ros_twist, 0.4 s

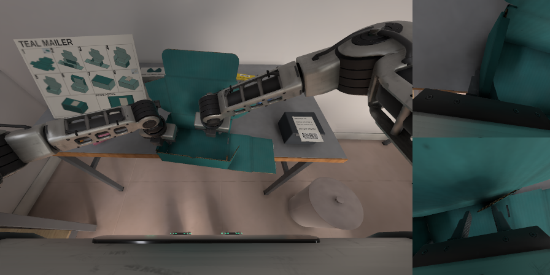R 462 -26 49, 37 -6 -93, -15 -99 0, 46. L 428 152 20, 22 -3 -98, -14 -99 0, 9. Base. Head 0 56. Camera 111 0 519, 56 0 -83, 0 -100 0

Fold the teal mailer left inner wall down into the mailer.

right_twist: {linear: {x: 0.020, y: 0.004, z: -0.001}, angular: {x: 0.00, y: 0.00, z: 0.02}}
right_gripper: {position: 0.050}
left_twist: {linear: {x: 0.000, y: 0.000, z: 0.000}, angular: {x: 0.00, y: 0.00, z: 0.00}}
left_gripper: {position: 0.007}
cmd_vel: {linear: {x: 0.000, y: 0.000}, angular: {z: 0.000}}
head: {pan: 0.00, tilt: 0.00}
